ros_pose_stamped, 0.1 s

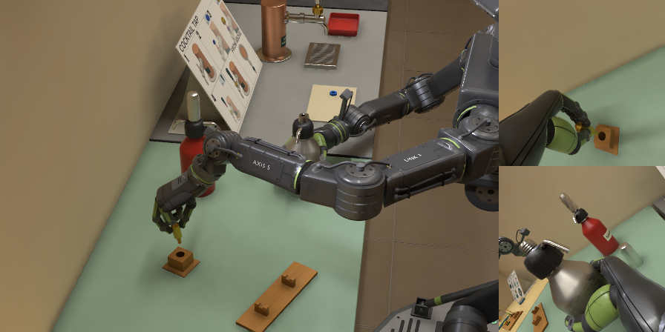R 440 105 89, -12 98 -13, 99 12 0, 66, tips 15 6 124, 21 87 125, 4 87 125, -13 89 121, -27 95 107. L 622 433 116, 0 0 -100, -91 -41 0, 5, tips 17 -38 123, 23 -53 123, 5 -64 127, -10 -41 57, -21 -40 52. Base. Camera 25 1679 1226, 27 -77 -57, -95 -31 -2
right_pose: {position: {x: 0.4396, y: 0.1047, z: 0.0891}, orientation: {x: -0.498, y: -0.565, z: -0.437, w: 0.492}}
right_gripper: {position: 0.0662}
right_thumb: {thumb_x: 0.0153, thumb_y: 0.0061, thumb_z: 0.1237}
right_index: {index_x: 0.0209, index_y: 0.0873, index_z: 0.1254}
right_middle: {middle_x: 0.0039, middle_y: 0.0871, middle_z: 0.1252}
right_ring: {ring_x: -0.0125, ring_y: 0.0886, ring_z: 0.1213}
right_little: {little_x: -0.0275, little_y: 0.0950, little_z: 0.1070}
left_pose: {position: {x: 0.6218, y: 0.4333, z: 0.1161}, orientation: {x: 0.841, y: -0.541, z: -0.001, w: 0.000}}
left_gripper: {position: 0.0051}
left_thumb: {thumb_x: 0.0166, thumb_y: -0.0384, thumb_z: 0.1229}
left_index: {index_x: 0.0231, index_y: -0.0531, index_z: 0.1235}
left_middle: {middle_x: 0.0053, middle_y: -0.0639, middle_z: 0.1269}
left_ring: {ring_x: -0.0096, ring_y: -0.0412, ring_z: 0.0574}
left_little: {little_x: -0.0211, little_y: -0.0396, little_z: 0.0523}
base: {forward: 0.0000, left: 0.0000, turn_left: 0.000}

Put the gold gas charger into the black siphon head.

right_pose: {position: {x: 0.4399, y: 0.1046, z: 0.0892}, orientation: {x: -0.499, y: -0.565, z: -0.435, w: 0.492}}
right_gripper: {position: 0.0515}
right_thumb: {thumb_x: 0.0167, thumb_y: 0.0531, thumb_z: 0.1137}
right_index: {index_x: 0.0198, index_y: 0.0629, index_z: 0.1234}
right_middle: {middle_x: 0.0042, middle_y: 0.0736, middle_z: 0.1225}
right_ring: {ring_x: -0.0117, ring_y: 0.0805, ring_z: 0.1208}
right_little: {little_x: -0.0278, little_y: 0.0934, little_z: 0.1079}
left_pose: {position: {x: 0.6218, y: 0.4329, z: 0.1170}, orientation: {x: 0.841, y: -0.541, z: -0.002, w: 0.000}}
left_gripper: {position: 0.0000}
left_thumb: {thumb_x: 0.0177, thumb_y: -0.0431, thumb_z: 0.1210}
left_index: {index_x: 0.0228, index_y: -0.0558, index_z: 0.1245}
left_middle: {middle_x: 0.0055, middle_y: -0.0538, middle_z: 0.1223}
left_ring: {ring_x: -0.0105, ring_y: -0.0422, ring_z: 0.0564}
left_little: {little_x: -0.0210, little_y: -0.0407, little_z: 0.0516}
